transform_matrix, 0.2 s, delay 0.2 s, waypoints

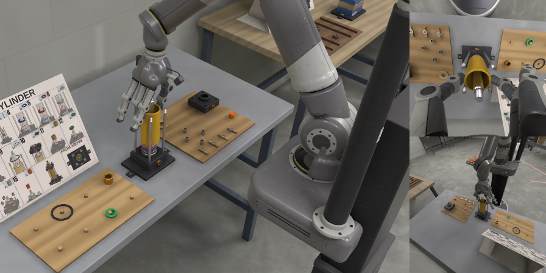R 588 31 209, 1 4 -100, 0 100 4, 52, tips 0 -39 175, 30 101 174, 0 36 178, -30 95 176. Base. Camera -253 967 1101, 44 -65 -62, -78 -62 10
matrix: -1.000 0.002 0.008 0.588 0.002 0.999 0.035 0.031 -0.008 0.035 -0.999 0.209; gripper: 0.052; thumb: 0.000 -0.039 0.175; index: 0.030 0.101 0.174; middle: 0.000 0.036 0.178; ring: -0.030 0.095 0.176
base: 0.000 0.000 0.000

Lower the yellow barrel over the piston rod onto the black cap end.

matrix: -1.000 0.005 0.006 0.588 0.005 0.999 0.034 0.031 -0.006 0.034 -0.999 0.198; gripper: 0.037; thumb: 0.000 -0.006 0.164; index: 0.030 0.108 0.170; middle: 0.000 -0.012 0.157
